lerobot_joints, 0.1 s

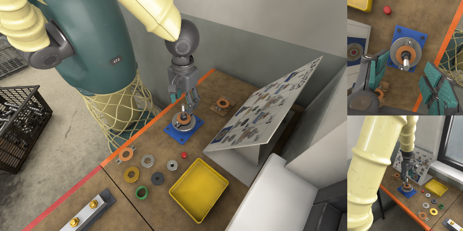R joints 151 0 31 116 -23 -41 -47, 603 24 160, 0 0 -100, -100 -3 0, 69. Torso joints 608. Base. Camera 874 -261 588, -47 40 -79, 71 70 -7
{"j1.pos": 150.6, "j2.pos": 0.0, "j3.pos": 30.6, "j4.pos": 115.8, "j5.pos": -22.7, "j6.pos": -40.7, "j7.pos": -46.9, "grip.pos": 61, "t1.pos": 608.2, "forward.pos": 0.0, "left.pos": 0.0, "turn_left.pos": 0.0}

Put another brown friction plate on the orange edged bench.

{"j1.pos": 149.6, "j2.pos": -0.6, "j3.pos": 29.9, "j4.pos": 116.4, "j5.pos": -23.2, "j6.pos": -38.7, "j7.pos": -46.6, "grip.pos": 61, "t1.pos": 608.2, "forward.pos": 0.0, "left.pos": 0.0, "turn_left.pos": 0.0}
